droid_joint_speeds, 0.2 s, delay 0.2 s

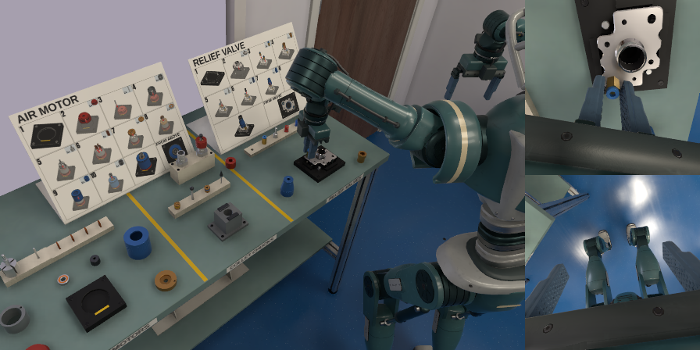R joints 98 20 -76 110 -77 103 -88, 351 -26 242, 0 0 -100, 0 -100 0, 110. L joints -24 119 -7 117 -78 49 133, 342 414 57, 0 0 -100, -96 -28 0, 19. Torso joints 406. Base. Camera -625 709 920, 71 -12 -70, -11 -99 5

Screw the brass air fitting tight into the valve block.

[0.00, 0.00, 0.00, 0.00, 0.00, 0.00, 0.00, 0.00, 0.00, 0.00, 0.00, 0.00, 0.00, 0.00, 0.02, 0.86, 0.000, 0.000, 0.000, 0.00]
